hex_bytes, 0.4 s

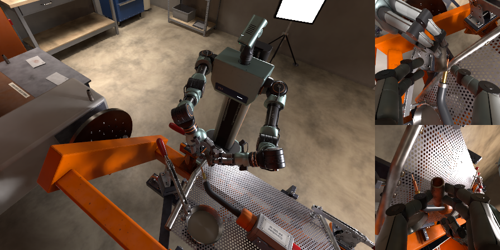R 142 783 462, 52 78 -34, 85 -45 28, 13, tips 0 -15 145, 12 16 146, -12 15 146. L 181 768 427, -79 57 23, 61 77 20, 45, tips 0 31 145, 12 -31 147, -12 -31 147. Camera 1938, 5 78 63, 100 -7 0

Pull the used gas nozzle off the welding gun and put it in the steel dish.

8007F67FA800800800FED8008008008008008008008008007E084C91F87B7ED759BF28007BC801800846801800846801
